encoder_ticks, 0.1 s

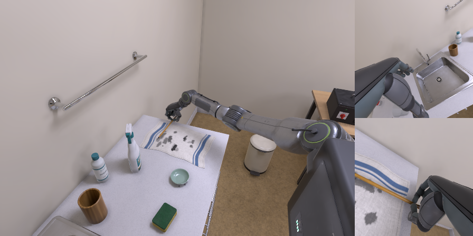R joints 41 48 38 49 -55 -17, 759 -709 17, 0 0 -100, 98 -18 0, 0, tips 21 44 128, 23 65 130, 8 52 78, -11 48 70, -25 48 63. L joints 23 135 124 119 -55 37, 443 405 512, 0 0 -100, -100 0 0, 114, tips 18 13 147, 25 -124 148, 5 -124 149, -15 -125 145, -33 -123 122. Torso joints 818. Camera 334 266 822, 30 -75 -59, -93 -37 -1
2519,2595,2480,2602,1419,1849,0,21,44,128,23,65,130,8,52,78,-11,48,70,-25,48,63,2308,3586,3459,3398,1425,2472,114,18,13,147,25,-124,148,5,-124,149,-15,-125,145,-33,-123,122,818

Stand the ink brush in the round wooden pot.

2495,2625,2583,2600,1353,1912,0,22,50,125,24,59,126,8,52,76,-12,49,69,-25,49,62,2309,3585,3459,3398,1424,2473,114,18,13,147,25,-124,148,5,-124,149,-15,-125,145,-33,-123,122,818
